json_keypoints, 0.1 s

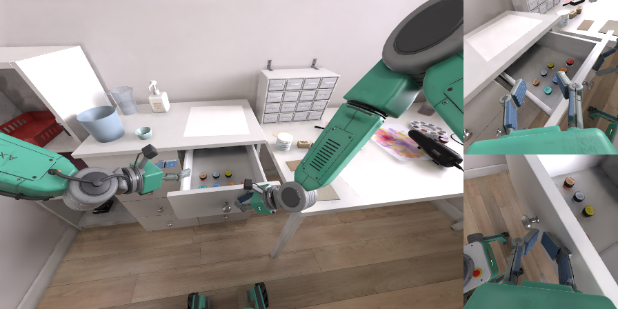R 410 -71 82, 40 59 -70, 82 -57 -1, 11. L 476 115 209, 64 -61 -47, -69 -72 0, 55. Base. Camera 125 -10 569, 74 -9 -67, -12 -99 0
{"right": {"points": [361.8, -141.7, 165.6, 397.3, -61.8, 82.0, 422.8, -79.3, 81.8]}, "left": {"points": [399.3, 188.4, 265.6, 449.5, 87.8, 209.3, 501.8, 141.9, 209.5]}, "base": [0.0, 0.0, 0.000]}

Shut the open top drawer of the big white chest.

{"right": {"points": [412.5, -140.4, 166.6, 448.8, -60.4, 83.4, 474.3, -78.0, 83.4]}, "left": {"points": [400.3, 188.9, 265.0, 450.5, 88.2, 208.7, 502.7, 142.3, 208.8]}, "base": [0.1, 0.0, 0.000]}
